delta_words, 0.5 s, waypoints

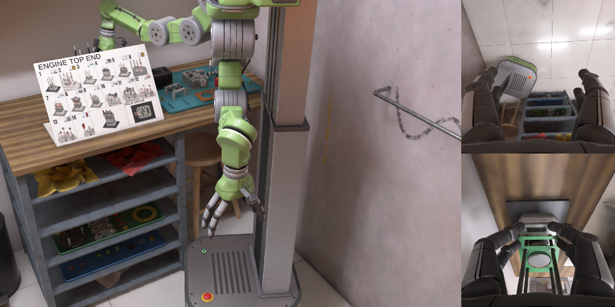R -516 879 1993, -18 97 -14, 59 0 -81, 35, tips 18 -28 145, 18 23 144, -18 41 147, -18 -39 147. L 29 857 1012, 0 100 0, -89 0 -46, 126, tips 18 74 147, 18 -74 147, -18 -74 147, -18 74 147. Base. Camera 1782, 1 54 84, 100 -2 0

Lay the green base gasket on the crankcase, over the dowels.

R down 28 tipaway 0 open 2t500499500i500501500m500484498r500517497 B500500500
